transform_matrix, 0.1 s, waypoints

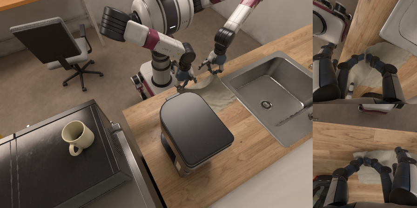R 452 -83 991, 4 1 -100, -17 99 0, 0, tips 0 -12 144, 23 78 145, 0 5 146, -23 80 145. L 449 131 991, 2 -1 -100, 93 37 2, 0, tips 0 12 144, 23 -78 145, 0 -5 145, -23 -78 145. Camera 886 -437 1723, -47 20 -86, 46 88 -5
right matrix: -0.985 -0.169 0.035 0.452 -0.169 0.986 0.008 -0.083 -0.036 0.002 -0.999 0.991; gripper: 0.000; thumb: 0.000 -0.012 0.144; index: 0.023 0.078 0.145; middle: 0.000 0.005 0.146; ring: -0.023 0.080 0.145
left matrix: -0.371 0.928 0.023 0.449 0.928 0.371 -0.005 0.131 -0.013 0.020 -1.000 0.991; gripper: 0.000; thumb: 0.000 0.012 0.144; index: 0.023 -0.078 0.145; middle: 0.000 -0.005 0.145; ring: -0.023 -0.078 0.145

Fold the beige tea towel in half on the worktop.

right matrix: -0.986 -0.169 0.008 0.434 -0.169 0.986 0.002 -0.083 -0.008 0.001 -1.000 0.965; thumb: 0.000 0.004 0.137; index: 0.023 0.077 0.145; middle: 0.000 -0.018 0.133
left matrix: -0.373 0.928 -0.012 0.431 0.928 0.373 -0.004 0.131 0.001 -0.013 -1.000 0.965; thumb: 0.000 -0.003 0.138; index: 0.023 -0.077 0.145; middle: 0.000 0.016 0.134
